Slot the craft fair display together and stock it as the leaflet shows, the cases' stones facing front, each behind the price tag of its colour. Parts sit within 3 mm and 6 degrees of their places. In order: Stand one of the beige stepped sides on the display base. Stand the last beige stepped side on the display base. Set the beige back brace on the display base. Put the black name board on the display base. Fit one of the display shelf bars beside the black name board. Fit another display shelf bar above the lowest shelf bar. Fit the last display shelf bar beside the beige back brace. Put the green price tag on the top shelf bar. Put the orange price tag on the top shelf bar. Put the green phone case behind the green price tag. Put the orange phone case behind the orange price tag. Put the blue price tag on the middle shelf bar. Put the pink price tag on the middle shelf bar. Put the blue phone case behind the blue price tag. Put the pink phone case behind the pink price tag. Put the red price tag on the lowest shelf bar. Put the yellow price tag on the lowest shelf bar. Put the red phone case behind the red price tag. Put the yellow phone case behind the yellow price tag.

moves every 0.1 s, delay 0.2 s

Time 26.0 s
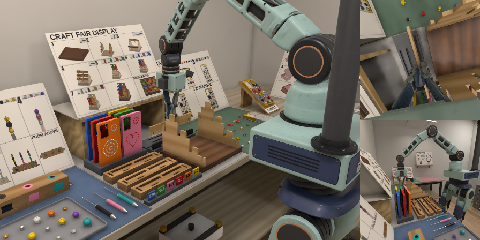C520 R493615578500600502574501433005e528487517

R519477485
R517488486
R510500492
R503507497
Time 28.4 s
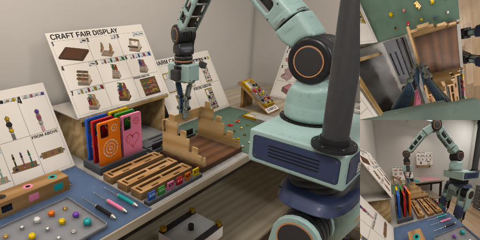C520 R504610569502600500574499433005e533480512

R500508500
R500508500
R500508500
R500505500
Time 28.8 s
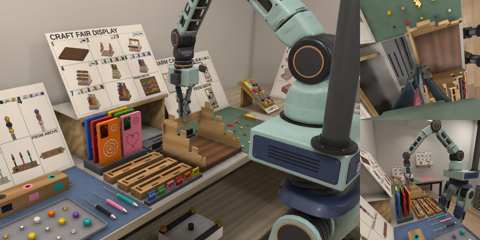C520 R504614569502600500574499433005e531482514

hold
hold
R500501500500500500514
R500501500500500500508
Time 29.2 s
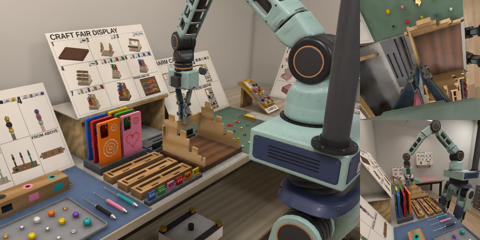C520 R504615569502600500574499433005e531483514

hold
hold
R500492500
R500479500
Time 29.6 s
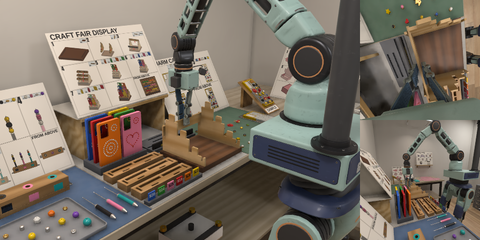C520 R504615569502600500574499433014e531483514

R497474503
R490479508
R484492513
R483506515
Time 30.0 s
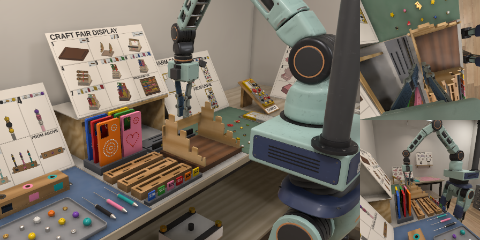C520 R503607570501600500574499433014e533479512

R485519512
R488529509501500501500
R492535506
R495537503
